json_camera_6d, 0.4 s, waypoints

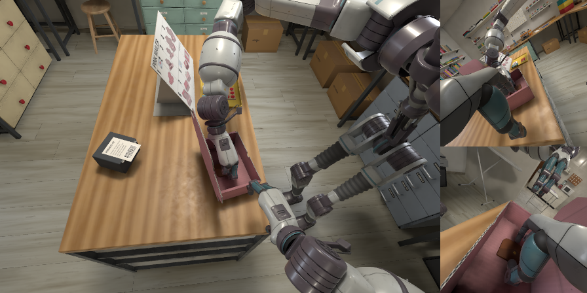R 23 84 841, -5 58 82, 32 78 -53, 32, tips 23 22 137, 24 94 139, 9 55 80. L 127 186 640, -14 34 93, 30 91 -28, 95, tips 21 0 153, 30 -116 155, 6 -116 154. Base. Camera 1574, 6 -56 -83
{"right": {"position": [0.023, 0.084, 0.841], "rotation": [0.945, -0.236, 0.228, 0.324, 0.782, -0.532], "gripper": 0.032, "thumb": [0.023, 0.022, 0.137], "index": [0.024, 0.094, 0.139], "middle": [0.009, 0.055, 0.080]}, "left": {"position": [0.127, 0.186, 0.640], "rotation": [0.942, -0.243, 0.230, 0.304, 0.910, -0.282], "gripper": 0.095, "thumb": [0.021, 0.000, 0.153], "index": [0.030, -0.116, 0.155], "middle": [0.006, -0.116, 0.154]}, "base": [0.000, 0.000, 0.000]}

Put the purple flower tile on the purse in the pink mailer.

{"right": {"position": [0.025, 0.069, 0.819], "rotation": [0.945, -0.236, 0.228, 0.324, 0.782, -0.533], "gripper": 0.036, "thumb": [0.022, 0.020, 0.140], "index": [0.023, 0.097, 0.143], "middle": [0.008, 0.055, 0.090]}, "left": {"position": [0.127, 0.186, 0.640], "rotation": [0.942, -0.243, 0.231, 0.304, 0.910, -0.282], "gripper": 0.095, "thumb": [0.021, -0.001, 0.153], "index": [0.030, -0.116, 0.154], "middle": [0.006, -0.116, 0.154]}, "base": [0.000, 0.000, 0.000]}
